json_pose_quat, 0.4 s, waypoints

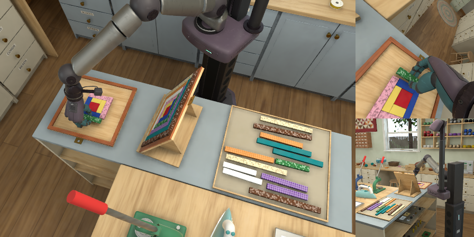R 715 -86 922, -26 -14 -96, 84 45 -30, 17, tips 16 31 124, 24 63 126, 6 62 125, -10 43 56, -22 42 50. Base. Camera 819 525 1894, -33 -31 -89, -70 72 1
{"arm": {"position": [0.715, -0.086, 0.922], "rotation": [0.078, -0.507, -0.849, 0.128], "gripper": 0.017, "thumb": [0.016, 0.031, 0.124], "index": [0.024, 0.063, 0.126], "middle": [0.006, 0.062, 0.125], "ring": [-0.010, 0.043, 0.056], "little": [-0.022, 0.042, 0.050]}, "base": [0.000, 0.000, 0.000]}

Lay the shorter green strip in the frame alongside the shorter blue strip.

{"arm": {"position": [0.712, -0.088, 0.909], "rotation": [0.076, -0.508, -0.849, 0.126], "gripper": 0.003, "thumb": [0.017, 0.042, 0.121], "index": [0.024, 0.057, 0.124], "middle": [0.006, 0.057, 0.123], "ring": [-0.010, 0.042, 0.056]}}
